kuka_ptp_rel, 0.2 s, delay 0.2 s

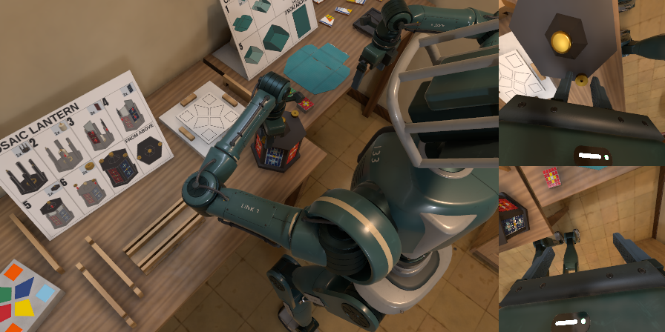R joints 101 74 -89 127 -80 98 -126, 343 -293 233, 0 0 -100, 0 -100 0, 110. L joints 70 22 -70 105 75 -106 -38, 409 51 152, -1 1 -100, -90 44 1, 35. Torso joints 382. Base. Camera 18 544 1039, 34 -38 -86, -67 -74 6

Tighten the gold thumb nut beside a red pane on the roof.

L: PTP_REL {A1 -1.96, A2 -0.94, A3 2.12, A4 0.11, A5 -2.02, A6 -2.01, A7 25.15}
